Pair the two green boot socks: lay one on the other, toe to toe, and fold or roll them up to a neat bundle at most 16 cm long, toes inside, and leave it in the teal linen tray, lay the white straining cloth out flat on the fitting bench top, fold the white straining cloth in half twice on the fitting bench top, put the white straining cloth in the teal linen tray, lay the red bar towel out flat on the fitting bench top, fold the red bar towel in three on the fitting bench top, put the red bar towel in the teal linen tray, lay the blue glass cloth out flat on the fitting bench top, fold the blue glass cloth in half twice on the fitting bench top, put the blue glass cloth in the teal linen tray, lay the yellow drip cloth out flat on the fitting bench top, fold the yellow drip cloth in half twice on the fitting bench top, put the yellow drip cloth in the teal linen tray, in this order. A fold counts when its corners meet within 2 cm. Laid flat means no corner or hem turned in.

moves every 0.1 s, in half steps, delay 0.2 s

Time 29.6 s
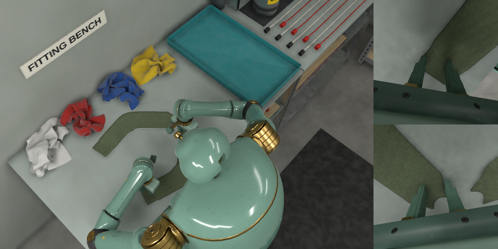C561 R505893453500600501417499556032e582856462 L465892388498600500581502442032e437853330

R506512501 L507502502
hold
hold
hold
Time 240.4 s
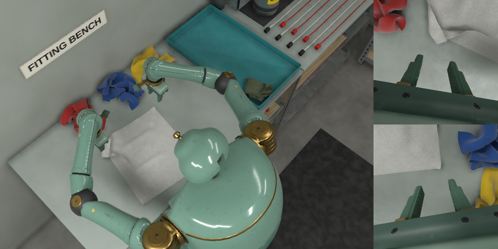C561 R473861483495600506427493568045e554823477 L416861425492600505571509430046e427819353

R560442470 L541440454496500495500
R560444470496500498500 L541444452
R561448471 L543446450
R560452470 L543444450
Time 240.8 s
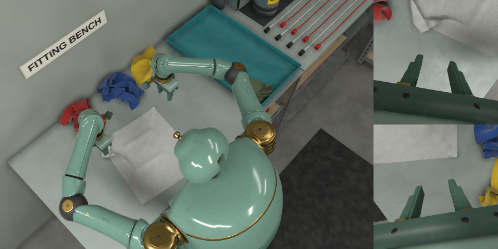C561 R485848476499600503427498568045e564813481 L423849414496600501571503430046e422808346

R558454467 L543442450
R553456467 L542446453
R550462470 L540456457
R540472477 L536466468
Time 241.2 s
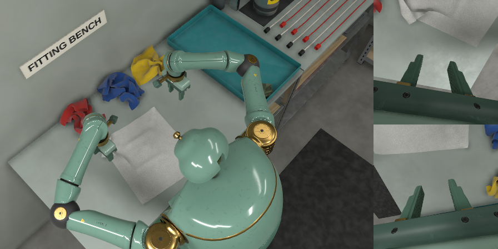C561 R497836469499600502427498568045e574804483 L431837402497600501571503430046e420798337

R531482484 L529474478
R517492492 L518486491
R509500498 L510494500
R504504502497500500500
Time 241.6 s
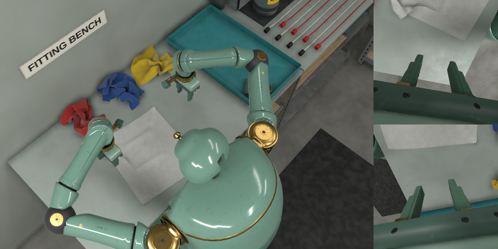C561 R505829464500600502427498568045e581798483 L437829394497600501571503430046e420790332

hold
R504502502
hold
hold
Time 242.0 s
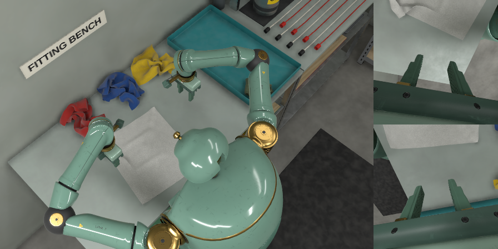C561 R506829463500600501427499568045e581798483 L438829394497600500571502430046e420790332

L508498507
L509498508
hold
hold
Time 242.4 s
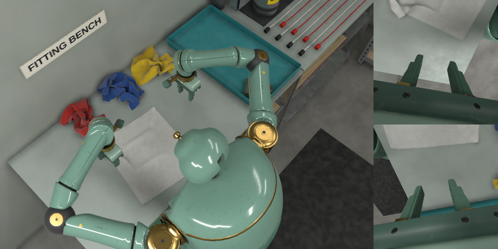C561 R506828463500600501427499568045e581797483 L438829394497600500571502430046e420790332

R504506502498500501503 L504500505500498500497
R499514498 L506510511500496500500
R492526493498500501491 L507522520500492500494
R485540484 L506540528500486500500
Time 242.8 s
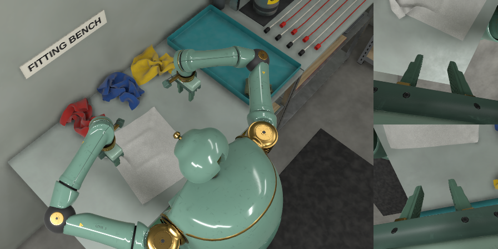C561 R506829463500600501427499568048e581798483 L438829394497600500571502430043e420789332

R479550476500500500495 L506552535500482500493
R474560472e395528494 L508560544500478500500e493572500
R473566470498498501495 L510564550502476499494
R473568470 L507566552502474499500
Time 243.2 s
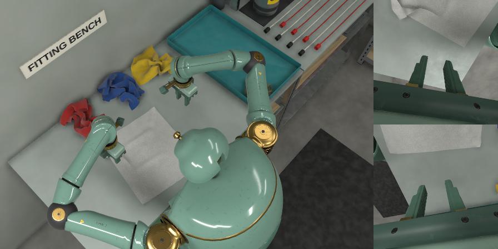C561 R502836460500600501427500568034e577801483 L438837399497600499578502437030e420794337

R473568470498500501495 L504566552500474500493
R474570475 L505564549501476502500
R477570482498500501494 L506564545503476500493
R478572487 L506564545502474499500
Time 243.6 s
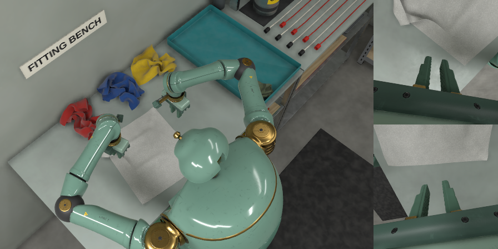C561 R495850453501600501427500568024e569811482 L439851410498600498588501453017e422804346

R476574488500500503496e414552469 L505566546502474499497
R476574488 L503566548501476502500
R478574487 L503566548501476502500
R479574488 L505562546503478500500
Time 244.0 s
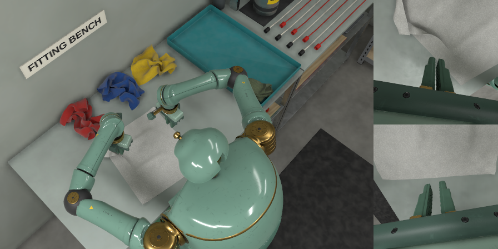C561 R489865449501600501427500568014e563822480 L439865419498600498595501470005e426813353

R483576490500500500496 L505560544503480500495
R486572491 L502554539502482499500
R487566492 L499548536500484500500
R489554496e440536460 L502538529501488502500
